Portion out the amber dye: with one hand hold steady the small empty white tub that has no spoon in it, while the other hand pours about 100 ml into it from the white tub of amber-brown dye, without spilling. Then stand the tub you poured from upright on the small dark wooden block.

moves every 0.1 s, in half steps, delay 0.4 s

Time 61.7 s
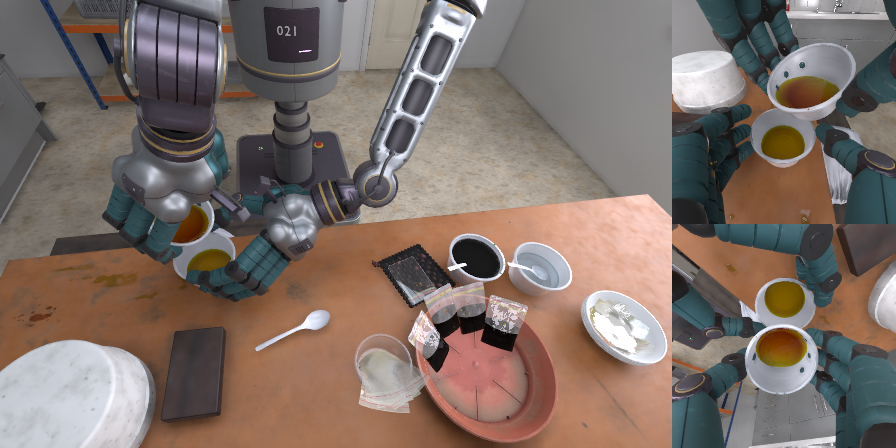C551 R434618348467593517449498414090t500436731i537544735m500555735r463542734e464464419 L446637342411539477475500597111t500570732i537433735m500430734r463433734e553517428

hold
hold
hold
hold
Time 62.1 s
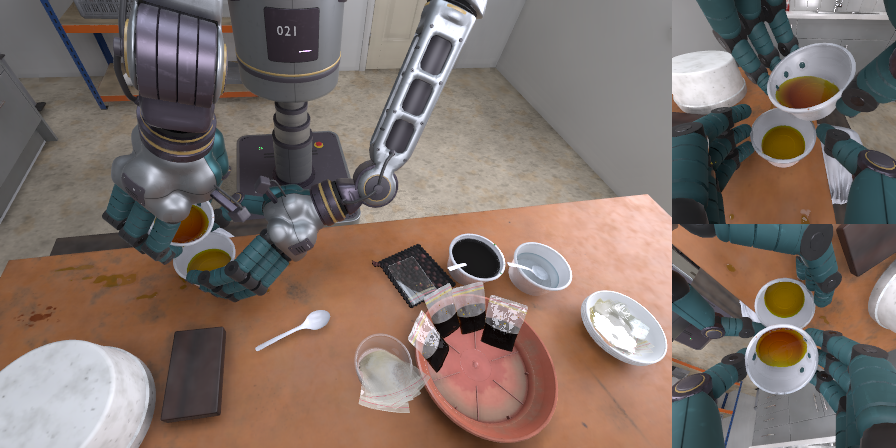C551 R434618348467593517449498414090t500436731i537544735m500555735r463542734e464464419 L446637342411539477475500597112t500571732i537433735m500431734r463433734e553517428

hold
hold
hold
hold
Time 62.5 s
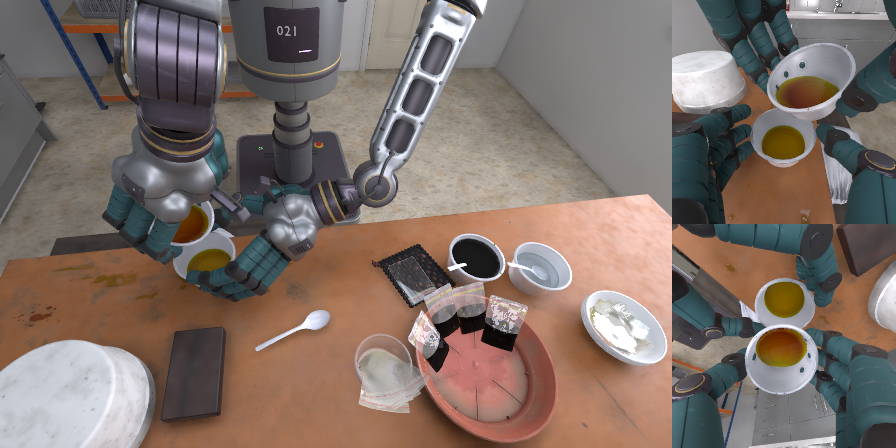C551 R434618348467593517449498414090t500436731i537544735m500555735r463542734e464464419 L446637342411539477475500597112t500571732i537433735m500431734r463433734e553517428

hold
hold
hold
hold
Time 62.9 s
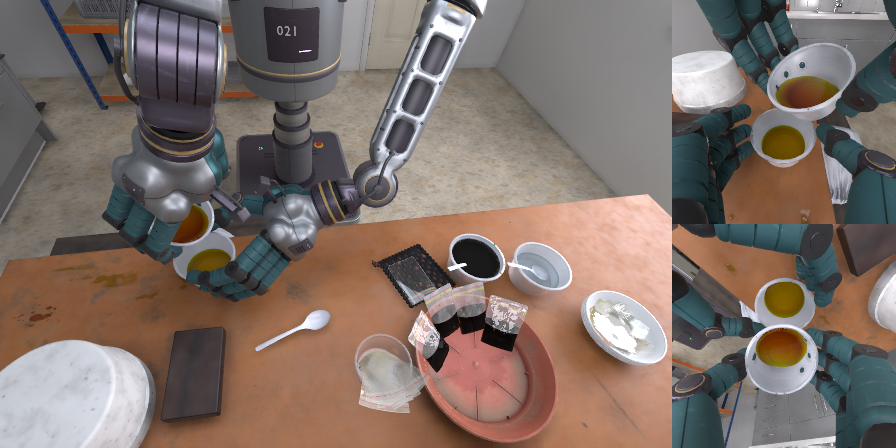C551 R434618348467593517449498414090t500436731i537544735m500555735r463542734e464464419 L446637342411539477475500597112t500571732i537433735m500431734r463433734e553517428

hold
hold
hold
hold
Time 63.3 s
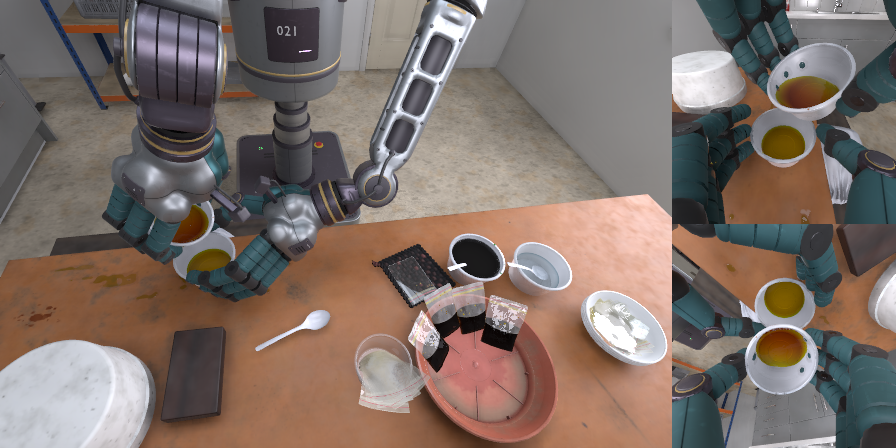C551 R434618348467593517449498414090t500436731i537544735m500555735r463542734e464464419 L446637342411539477475500597112t500571732i537433735m500431734r463433734e553517428

hold
hold
hold
hold
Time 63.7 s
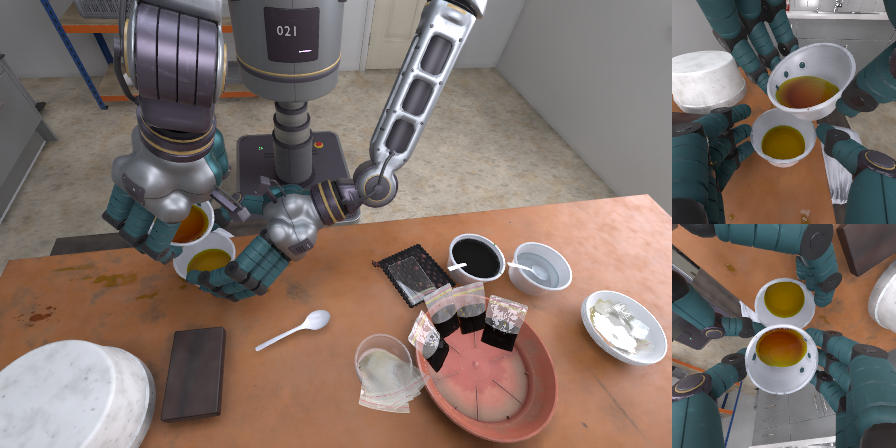C551 R434618348467593517449498414090t500436731i537544735m500555735r463542734e464464419 L446637342411539477475500597112t500571732i537433735m500431734r463433734e553517428

hold
hold
hold
hold
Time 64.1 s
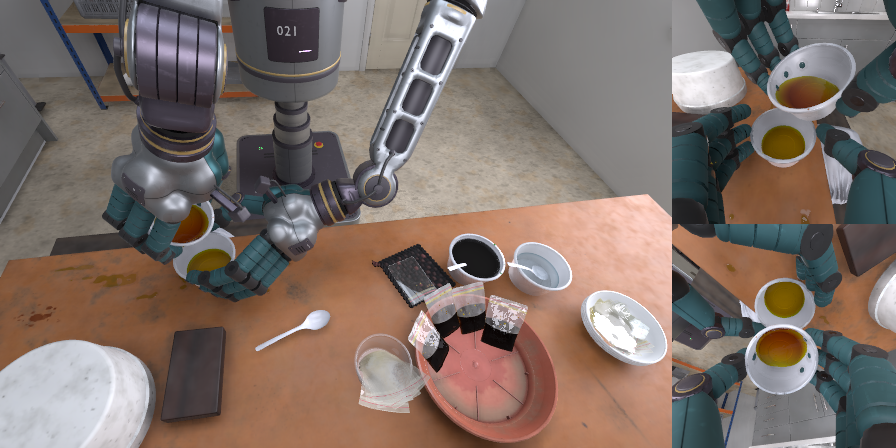C551 R434618348467593517449498414090t500436731i537544735m500555735r463542734e464464419 L446637342411539477475500597112t500571732i537433735m500431734r463433734e553517428

hold
hold
hold
hold
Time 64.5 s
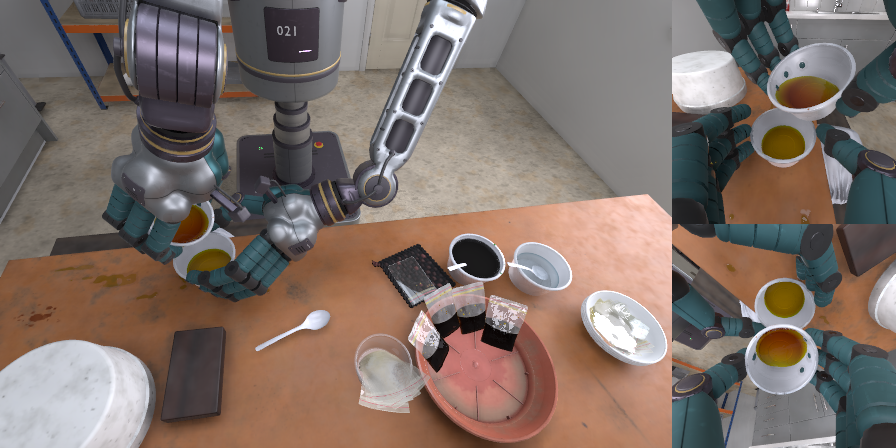C551 R434618348467593517449498414090t500436731i537544735m500555735r463542734e464464419 L446637342411539477475500597112t500571732i537433735m500431734r463433734e553517428

hold
hold
R499494498503500505500 Lm500502500
R498494497508500509500 Lt500499500m500501500
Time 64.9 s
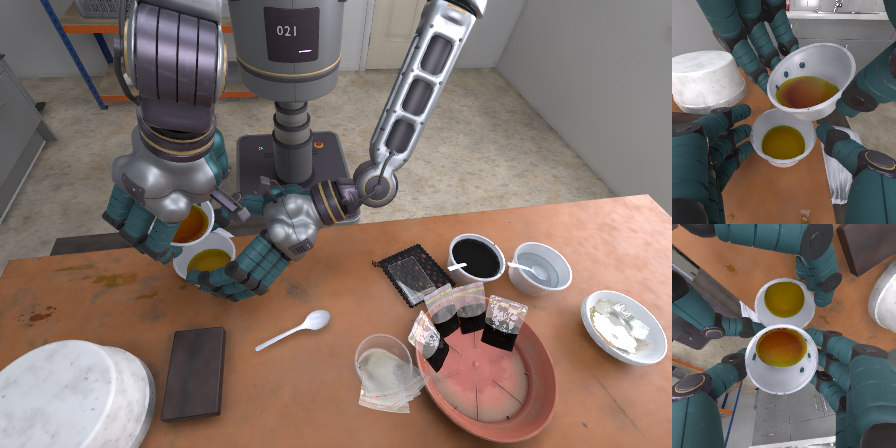C551 R434618348467593517449498414090t500436731i537544735m500555735r463542734e464464419 L446637342411539477475500597112t500571732i537433735m500431734r463433734e553517428

R502496496509500511500 L501496502t500501500m500499500
R502496499509500511500 Li500499500r500499500
R503494501508500509500 Lt500502500i500498500m500498500r500498500
R501494502507500508500
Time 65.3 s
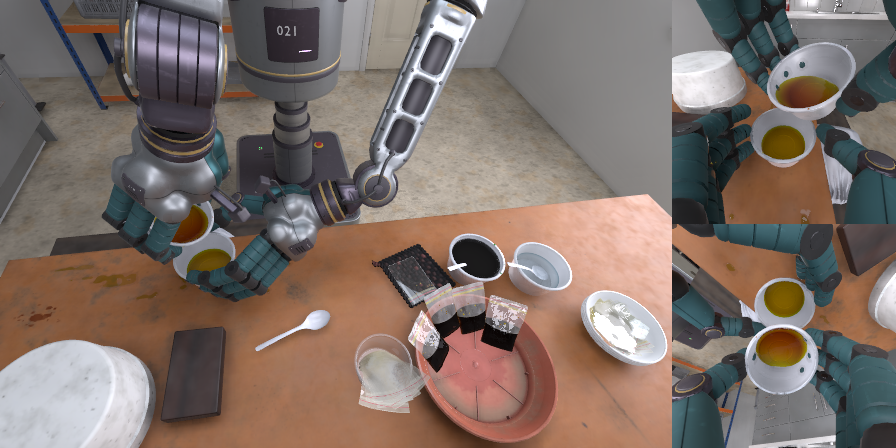C551 R434617348466592518449498414090t500436731i537544735m500555735r463542734e465465419 L446637342411539477475500597112t500571732i537433735m500431734r463433734e553517428

R500496500504500507500
R500498500503500505500
hold
R501496502501498502500
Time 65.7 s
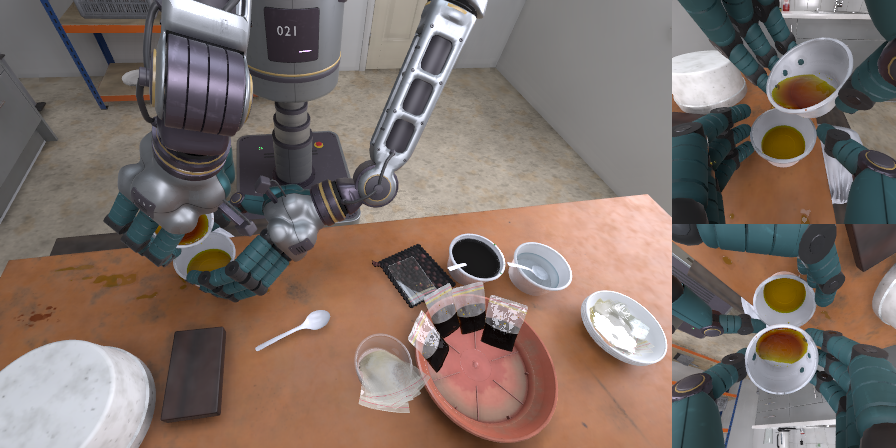C551 R434617347459588524449500414090t500436731i537544735m500555735r463542734e467474417 L446637342411539477475500597114t500572732i537432735m500429734r463433734e553517428

hold
hold
hold
hold
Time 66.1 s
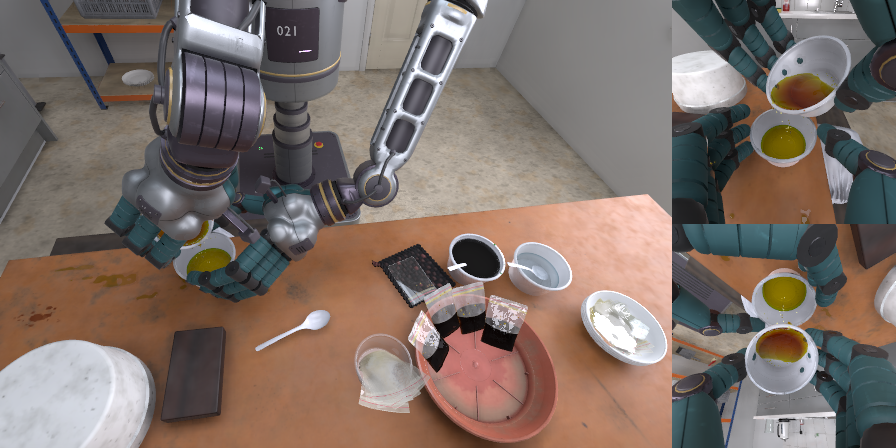C551 R434617347456586527448500414090t500436731i537544735m500555735r463542734e468478416 L446637342411539477475500597116t500573732i537431735m500429734r463432734e553517428

hold
hold
hold
hold
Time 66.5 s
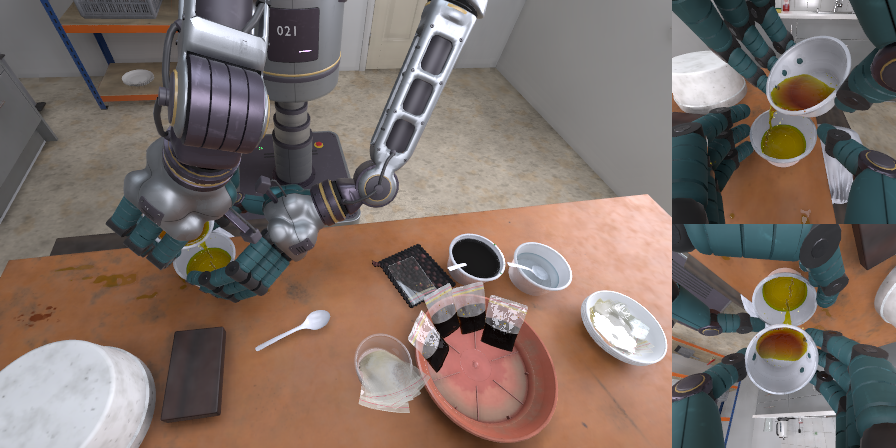C551 R434617347455585527449500414090t500436731i537544735m500555735r463542734e469479416 L446637342411539477475500597116t500573732i537431735m500429734r463432734e553517428

R498496504498502497500
R498496504493502492500
R496496505491500489500
R496494505490498490500 L499496503
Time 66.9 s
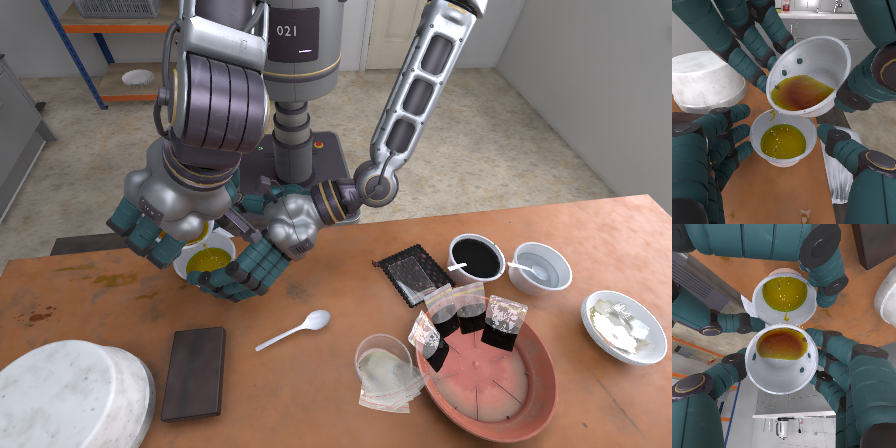C551 R435617347455585527449500414090t500436731i537544735m500555735r463542734e469479416 L446637342411539477475500597116t500573732i537431735m500429734r463432734e553517428

R496494505490500490500
R499494505493500492500
R499494503497500495500
hold
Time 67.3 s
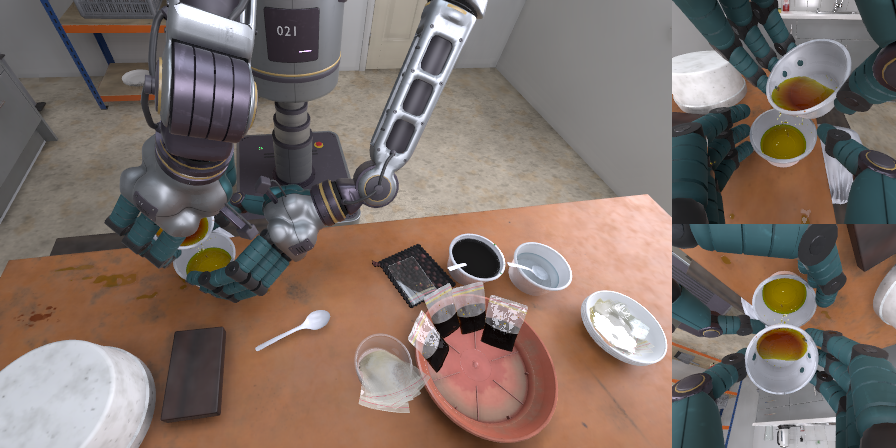C551 R434617347460588524449500414090t500436731i537544735m500555735r463542734e467474417 L446637342411539477475500597116t500573732i537431735m500428734r463432734e553517428

hold
hold
hold
hold
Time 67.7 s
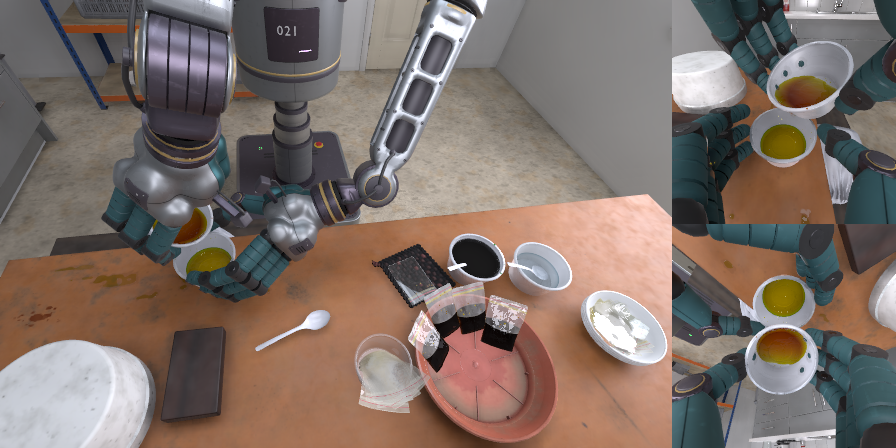C551 R434617348465592519449498414090t500436731i537544735m500555735r463542734e466467418 L446637342411539477475500597116t500573732i537431735m500428734r463432734e553517428

hold
hold
hold
hold
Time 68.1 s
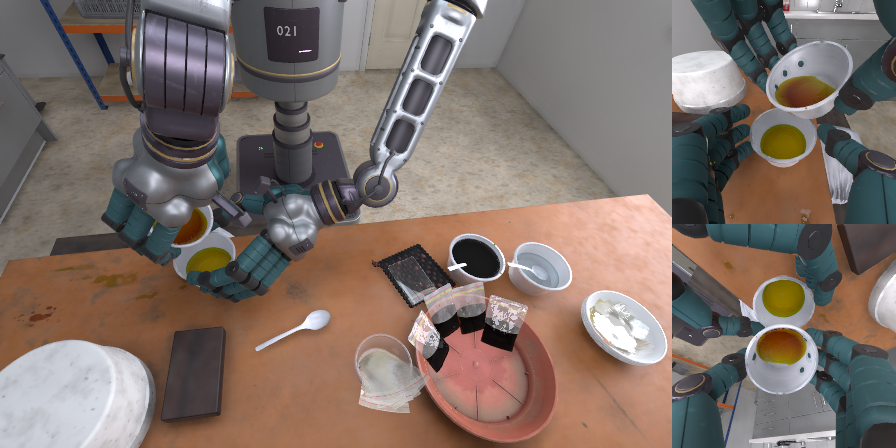C551 R434617348465592519449498414090t500436731i537544735m500555735r463542734e465467418 L446637342411539477475500597116t500573732i537431735m500428734r463432734e553517428

hold
R498496504494500494500 Lt500505500i500494500m500495500r500494500
R496496505488500486500 L502494503t500503500i500496500m500498500r500496500
R492494507485500481500 L513490506t500508500i500492500m500493500r500491500
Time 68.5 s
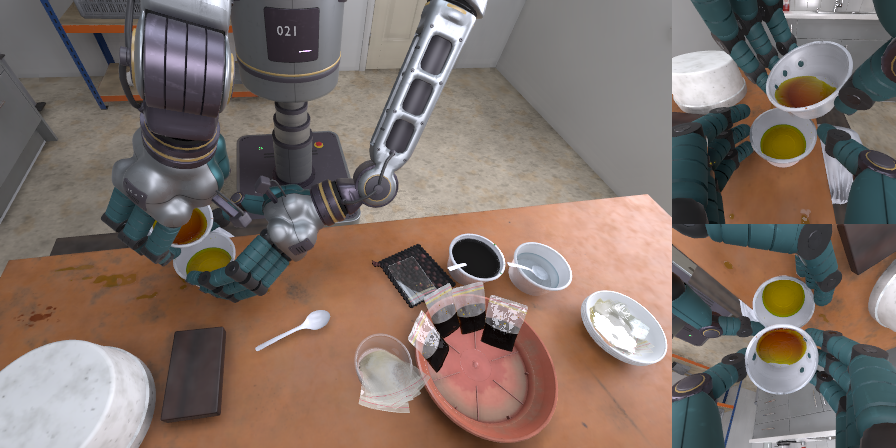C551 R434617348465592519449498414090t500436731i537544735m500555735r463542734e465467418 L446637342411539477475500597116t500573732i537431735m500428734r463432734e553517428

R493494508484500479500 L529484511t500511500i500489500m500489500r500488500
R495494507483502478500 L550478515t500516500i500484500m500484500r500484500e533488509
R497494506483502478500 L565470520t500517500i500484500m500485500r500485500e546476515
R496494505484500479500 L577460529m500491500r500490500e552464518
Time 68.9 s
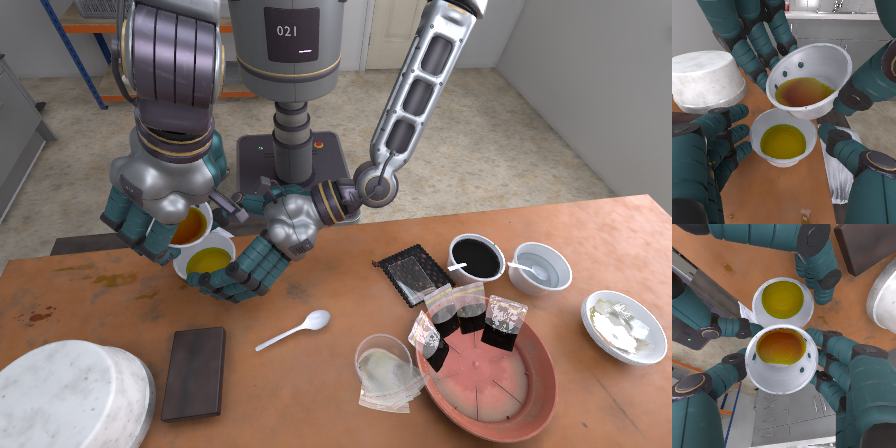C551 R434618348470595514449496414090t500436731i537544735m500555735r463542734e461459419 L447637342411539477475500597121t500576732i537427735m500426734r463428734e554516428

R499496503487500482500 L581452536e553456520
R501496495493500488500 L581448541t500502500e552452523
R507496484495500491500e483508491 L577446546e548450523
R509496476495498491500e477510488 L575442547e546446527
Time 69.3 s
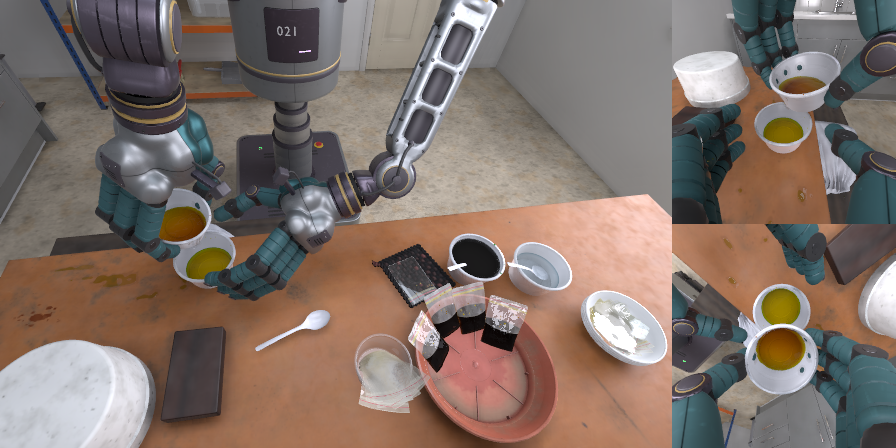C551 R433618348483599502448493415090t500436731i537544735m500555735r463542734e453449421 L456633345411539476474500597150t500590732i537412735m500411735r463412735e562512431

R514494471491494489500 L570438550e542444529
R512496468489488485500 L565438553e539444531
R512494461488482484500 L563436554e534446531
R513496451491476489500 L563436554e531444533
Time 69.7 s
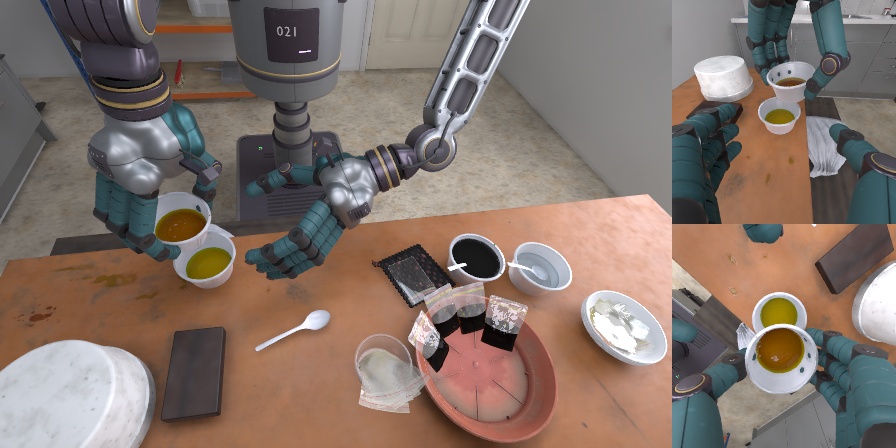C551 R434619346493600495448492415090t500436731i537544735m500555735r463542734e445445421 L473623353412540475473501596159t500595732i537408735m500408735r463408735e576499437

R515496445496470493500 L564438551e529448534
R517496446498468497500 L559442547e525458532
R513498451499468498500 L550452543
R512498454497468499500 L537462532
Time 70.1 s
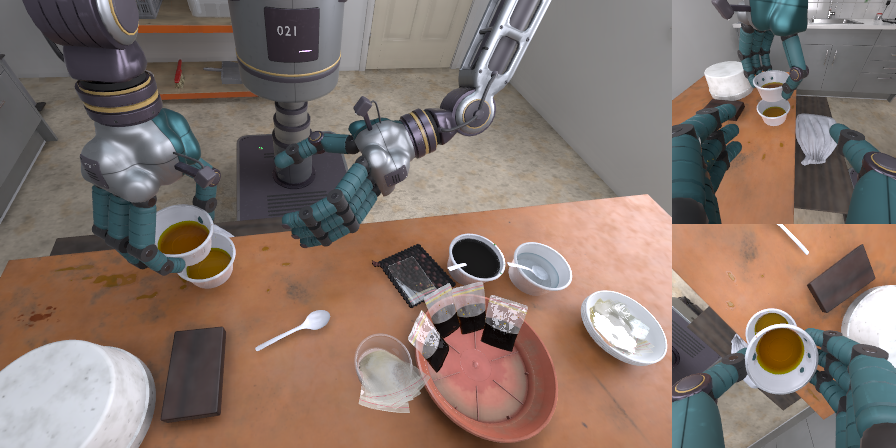C551 R437619339502599488455490411090t500436731i537544735m500555735r463542734e434445419 L488610364412540475473501596159t500595732i537408735m500408735r463408735e587483446

R511496452496468498500 L525470523
R514498453496470498500 L510484513
R515500445497470499500 L500494504
R520502438497470499500
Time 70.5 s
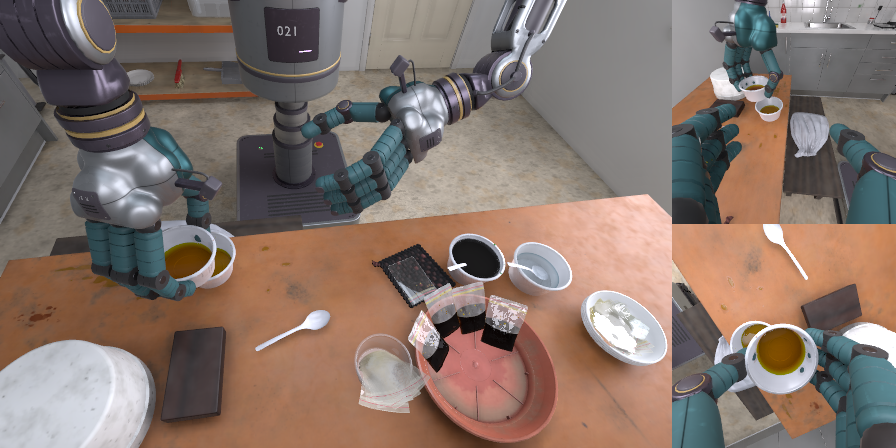C551 R441619327507599489477491403090t500436731i537544735m500555735r463541734e428453415 L501599374412540475474501596160t500596732i537408735m500408735r463408735e594470455

R518504432497474499500
R519510433496484498500
R513520439 L499496503
R510526453495500499500
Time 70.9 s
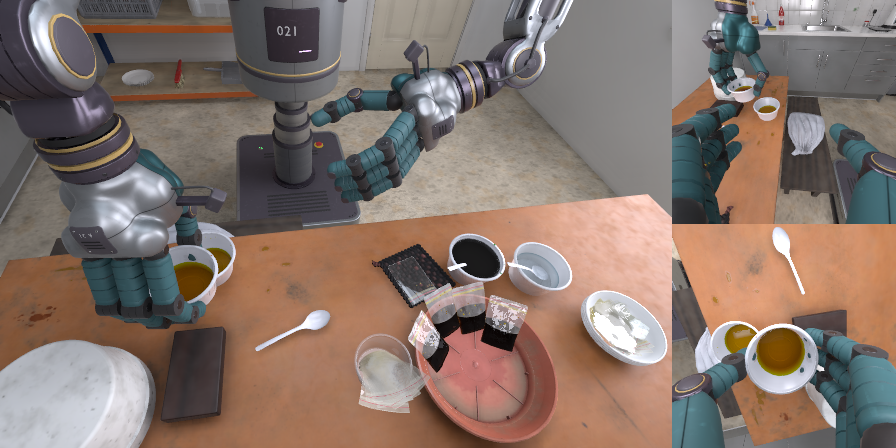C551 R444619316510599491501491400090t500436731i537544735m500555735r463541734e424463410 L505595377411539477475500597160t500596732i537408735m500408735r463408735e595467457

R505530465
R504526475
R501518486
R500508496
